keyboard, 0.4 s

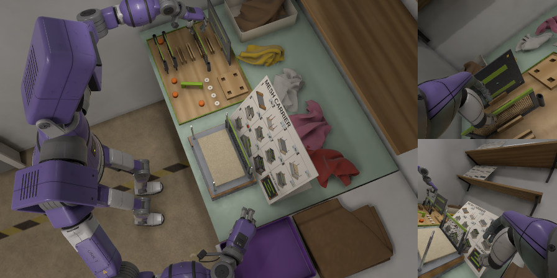R 50 1179 157, 10 84 54, 55 -50 67, 34, tips 15 23 124, 24 71 125, 6 71 125, -10 40 66. L -114 1251 981, 1 100 0, -93 1 -36, 27, tips 15 -26 125, 24 -67 125, 6 -68 125, -10 -40 66. Base. Camera 1414, -5 94 35, 100 5 0

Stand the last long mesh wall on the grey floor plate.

L> f34 w1 x15 thumb 1 -13 -1 index -1 5 -1 middle 0 6 0
